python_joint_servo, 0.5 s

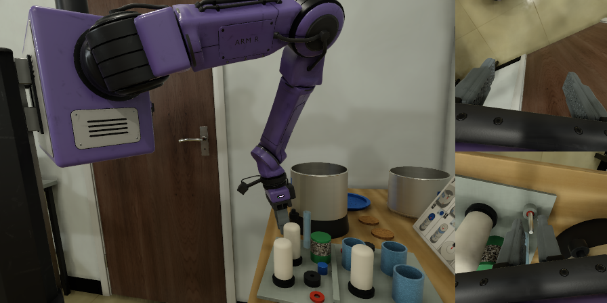R joints 107 30 31 108 63 49 -75, 453 -216 60, 14 -11 -98, 59 81 0, 20. L joints 149 111 46 136 -35 -146 90, 325 385 312, 0 0 -100, 0 100 0, 94. Torso joints 845. Base. Camera -81 -647 398, 62 77 -17, 77 -64 -6
right.servo_j([1.860, 0.521, 0.540, 1.885, 1.097, 0.851, -1.311])
right.gripper.move(0.020)
left.servo_j([2.598, 1.930, 0.805, 2.366, -0.608, -2.543, 1.573])
left.gripper.move(0.094)
torso.move(0.845)
base.move(0.000, 0.000, 0.000)

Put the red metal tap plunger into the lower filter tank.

right.servo_j([1.859, 0.529, 0.540, 1.886, 1.099, 0.843, -1.314])
right.gripper.move(0.000)
